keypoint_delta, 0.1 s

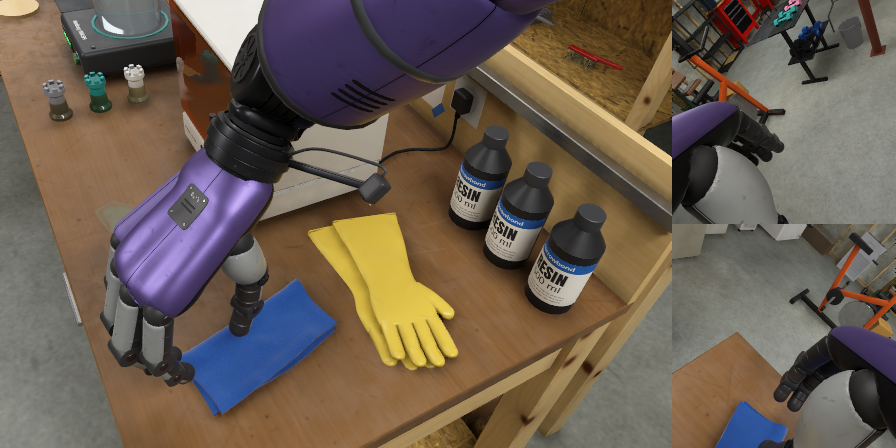R -104 618 409, 5 100 5, -75 7 -66, 60, tips 26 39 217, 37 125 219, 7 125 219, -22 126 213, -48 130 191. L -417 544 -252, 0 100 0, 97 0 -26, 168, tips 26 19 216, 37 -182 218, 7 -183 219, -22 -184 213, -49 -181 180. Camera 1582, 6 70 71, 100 -8 0

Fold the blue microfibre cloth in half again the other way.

R500504500497501497503500503t500502500i500498500m500498500r500498500l500498500 L500500500
